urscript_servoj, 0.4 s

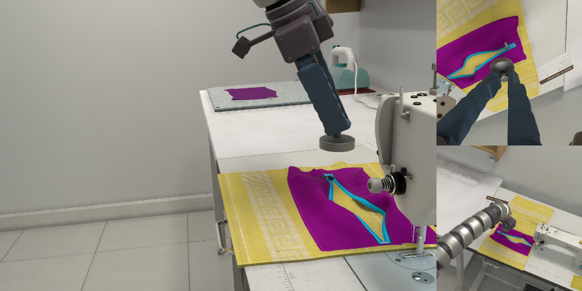R joints 33 28 15 4 6 18 -2, 539 -648 111, 30 -27 -91, 87 48 14, 19. Torso joints 230. Camera -78 -930 288, 72 63 -30, 64 -76 -7
servoj([0.5738, 0.4907, 0.2536, 0.0743, 0.1127, 0.3227, -0.0357])
rq_move(214)
set_torso([0.230])

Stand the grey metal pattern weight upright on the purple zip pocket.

servoj([0.6548, 0.5583, 0.2380, 0.0059, 0.2068, 0.3502, -0.0381])
rq_move(255)
